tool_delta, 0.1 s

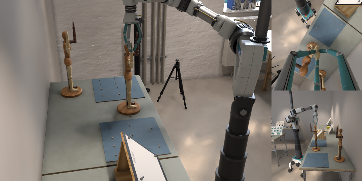R -23 606 1618, 2 100 -2, -97 1 -25, 11, tips 0 -9 199, 12 8 199, -10 7 199. Base. Camera 1050, 0 47 88, 100 0 0

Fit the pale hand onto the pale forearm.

R500500500500500500506t500497500i503502500m497502500 B500500500
